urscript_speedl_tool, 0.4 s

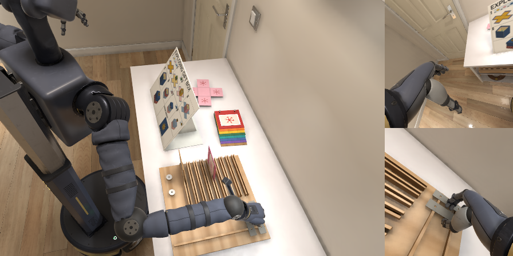R 274 968 349, 1 100 0, 97 -1 23, 31, tips 15 24 124, 24 70 125, 7 70 125, -10 40 66, -21 39 60. L -501 660 1096, 0 100 0, -66 0 -75, 96, tips 15 12 123, 21 -106 124, 4 -106 125, -13 -107 122, -28 -104 102. Base. Camera 1002, 5 78 63, 100 -6 0

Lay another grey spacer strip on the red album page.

speedl(in_tool([-0.005, 0.000, 0.008, 0.00, 0.00, 0.00]), a=5) # right
rq_move(174) # right
set_thumb([0.000, 0.000, 0.000]) # right
set_index([0.000, 0.000, 0.000]) # right
set_middle([0.000, 0.000, 0.000]) # right
set_ring([0.000, 0.000, 0.000]) # right
set_little([0.000, 0.000, 0.000]) # right
speedl(in_tool([0.000, 0.000, 0.000, 0.00, 0.00, 0.00]), a=5) # left
rq_move(0) # left
set_thumb([0.000, 0.000, 0.000]) # left
set_index([0.000, 0.000, 0.000]) # left
set_middle([0.000, 0.000, 0.000]) # left
set_ring([0.000, 0.000, 0.000]) # left
set_little([0.000, 0.000, 0.000]) # left
set_base([0.000, 0.000, 0.000])
